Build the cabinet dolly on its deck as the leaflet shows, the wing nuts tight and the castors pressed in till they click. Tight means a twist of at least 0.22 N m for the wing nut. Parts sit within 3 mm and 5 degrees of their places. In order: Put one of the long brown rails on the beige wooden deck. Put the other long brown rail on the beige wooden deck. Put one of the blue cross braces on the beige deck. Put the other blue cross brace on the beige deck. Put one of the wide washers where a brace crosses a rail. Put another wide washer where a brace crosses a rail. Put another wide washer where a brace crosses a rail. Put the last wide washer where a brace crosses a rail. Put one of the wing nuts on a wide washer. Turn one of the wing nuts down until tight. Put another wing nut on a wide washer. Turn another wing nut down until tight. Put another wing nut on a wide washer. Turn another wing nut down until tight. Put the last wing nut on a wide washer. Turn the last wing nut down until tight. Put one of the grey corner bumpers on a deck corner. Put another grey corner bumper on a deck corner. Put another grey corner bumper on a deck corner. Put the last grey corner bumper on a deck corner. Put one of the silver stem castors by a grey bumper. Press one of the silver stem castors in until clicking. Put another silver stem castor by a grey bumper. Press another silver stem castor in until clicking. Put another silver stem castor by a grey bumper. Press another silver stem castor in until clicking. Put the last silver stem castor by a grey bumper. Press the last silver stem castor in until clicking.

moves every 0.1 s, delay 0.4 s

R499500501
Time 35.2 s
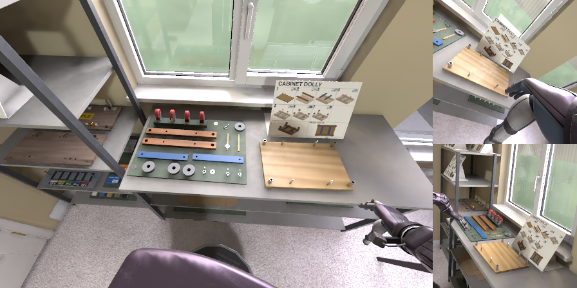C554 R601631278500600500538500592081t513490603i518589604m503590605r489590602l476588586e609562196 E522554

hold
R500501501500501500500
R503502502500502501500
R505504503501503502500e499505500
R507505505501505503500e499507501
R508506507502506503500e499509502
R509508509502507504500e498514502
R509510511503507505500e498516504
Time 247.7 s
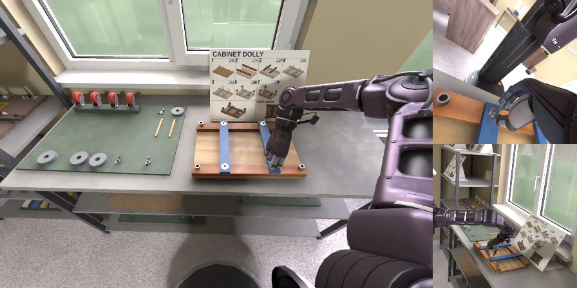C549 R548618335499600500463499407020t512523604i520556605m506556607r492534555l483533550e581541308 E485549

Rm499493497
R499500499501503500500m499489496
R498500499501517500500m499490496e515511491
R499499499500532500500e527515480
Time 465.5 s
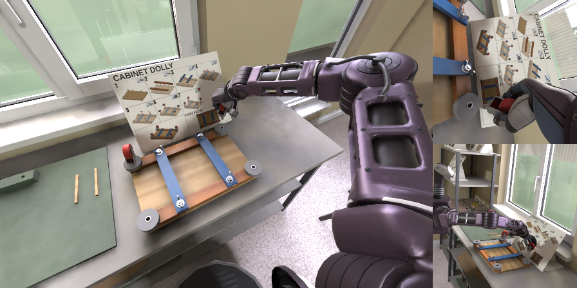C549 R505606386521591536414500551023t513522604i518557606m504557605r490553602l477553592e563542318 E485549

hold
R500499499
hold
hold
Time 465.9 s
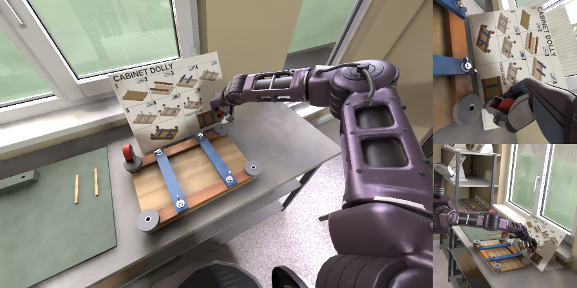C549 R504609387522591536415500552023t513522604i518557606m504557605r490553602l477553592e562544319 E485549

hold
R501504495
R503509492
R503511493500499500500
R501510495
R500505498
Ri499481493r500498500
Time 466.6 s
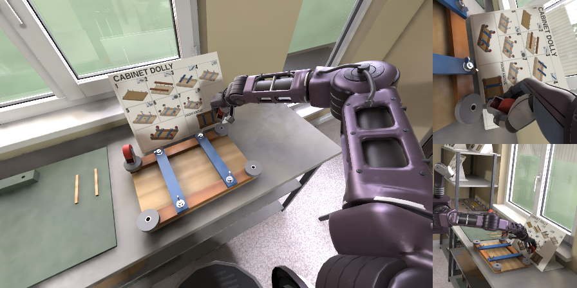C549 R505611385522591536415500552023t513522604i518557606m504557605r490553602l477553592e563545319 E485549

hold
hold
R499500498r500496499
R499502498
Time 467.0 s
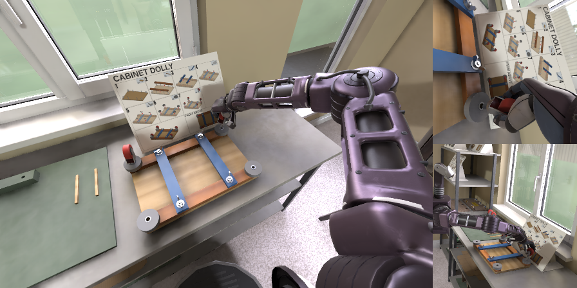C549 R505614384522591536414500552023t513522604i518557606m504557605r490553602l477553592e564547319 E485549

R499504499500501500500
R500504499
R499504499
R499504498
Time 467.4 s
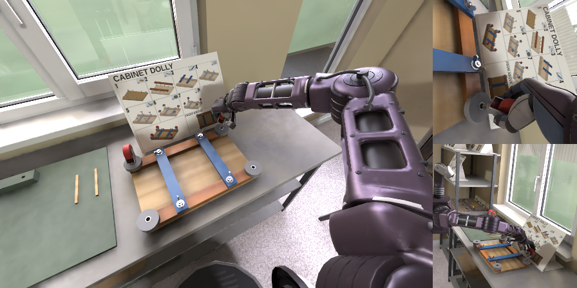C549 R505614384522591536414500552023t513522604i518556605m504557605r489553603l477553592e564547319 E485549

R499504499
R500504499
R500504499
R499504499
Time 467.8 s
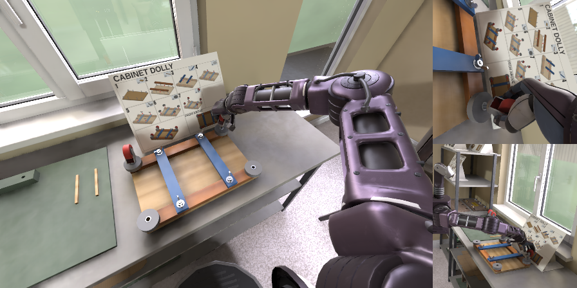C549 R505616384522591536415500552023t513522604i518556605m504557605r489553603l477553592e563549319 E485549

R499504499
R499504499
R500503499
hold
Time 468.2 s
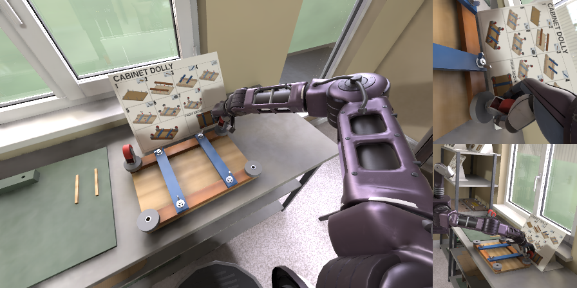C549 R505619384522591536415500552023t513522604i518556605m504557605r489553603l477553592e563550319 E485549

hold
Rt501519495i499486496m500496499r501498499
Rt500506499i500495499m500498500r500499500
Rt500499500i500501500m500501500r500501500l500501500
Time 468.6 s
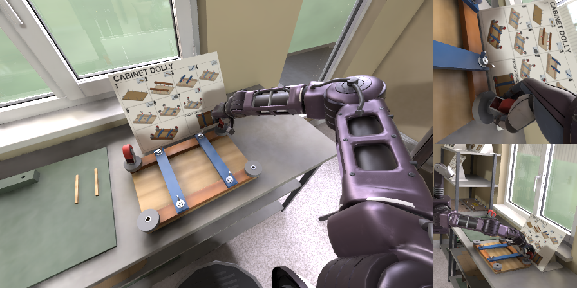C549 R505620384522591536415500552023t513522604i518556605m504557605r489553603l477553592e563551319 E485549

Rt500497500i500503500m500503500r500503500l500504500
Rt500495500i500505500m500505500r500505500l500506500
Rt500491500i500509500m500509500r500513499l501512500
Rt500494500i500507500m500506500l500511500
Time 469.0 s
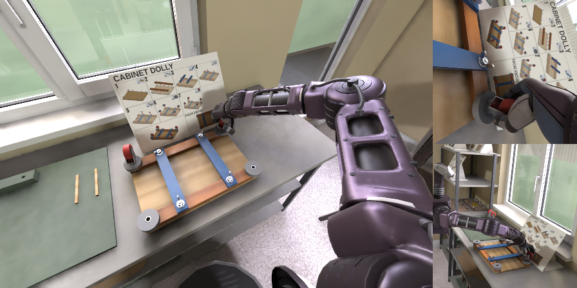C549 R505620384522591536415500552025t513520604i518557606m504558605r489553603l477553592e563551319 E485549

Ri500504500m500503500r500508499
Rl500504500
Ri500499500
hold
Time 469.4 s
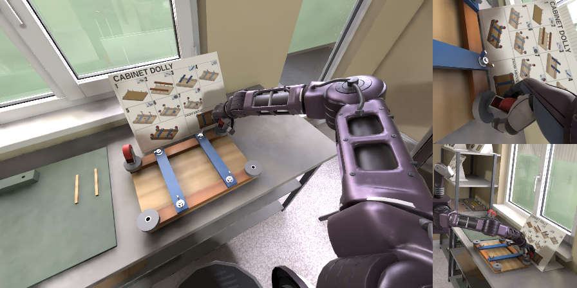C549 R505620384522591536415500552040t513513604i518566606m503566605r489564602l477564592e563551319 E485549

hold
R499487499r500499500
R499473499
R499464498e503476497
R500465498499500500500e504478496
R503475498494500503500e505485496
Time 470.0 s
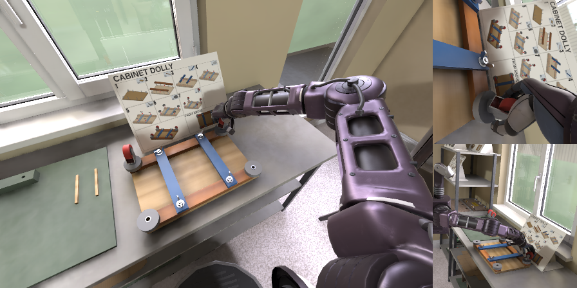C549 R505620384522591536415500552041t513512604i518566606m503566605r489567602l477568592e563550319 E485549

R507487498489500506500
R512496498484500510500
R513501497480500512500
R512503497480500512500
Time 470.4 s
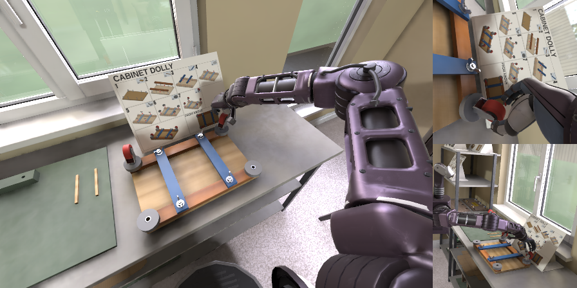C549 R505606384522591535415500552041t513512604i518566606m503566605r489566602l477568592e565542318 E485549

R509503496484500511500
R506501497491500507500
hold
R499499499499500500500
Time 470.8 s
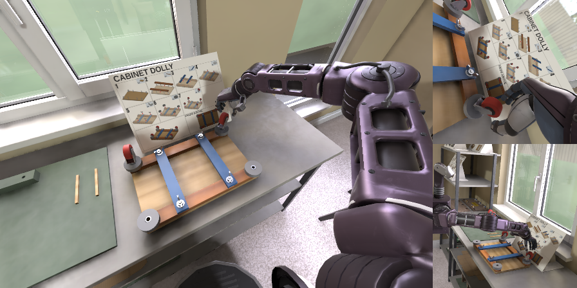C549 R510606383508599512415501552041t513512604i518566606m503566605r489566602l477568592e568547317 E485549

hold
hold
hold
R500502498
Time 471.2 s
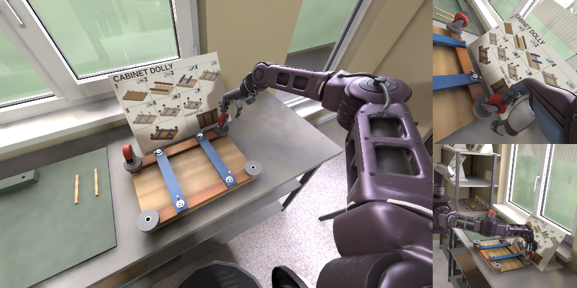C549 R512606382500600500415499552041t513512604i518566606m503566605r489566602l477568592e568550317 E485549

R499504498
R499505499
R499504499
R500506499
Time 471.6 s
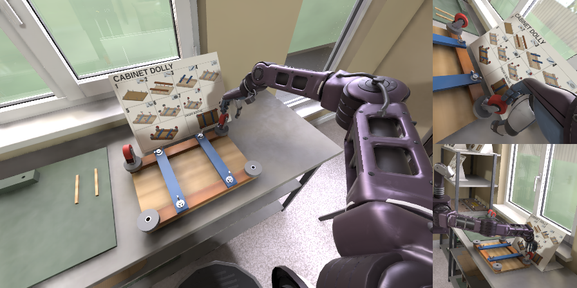C549 R512607382500600500415500552041t513512604i518566606m503566605r489566602l477568592e568550317 E485549

R500508499
R500510499m500501501
R500511499i499502499
R501513500m500502502
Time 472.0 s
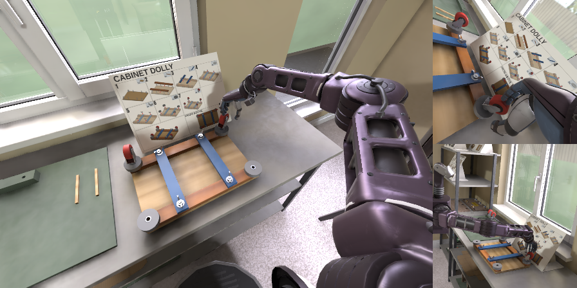C549 R511608382499600500415499552040t513512604i518565606m504565604r489566602l477568592e568551318 E485549

R501515500m500503503
R501516499
R501518499i500504501m500504504
R502519500m500505504
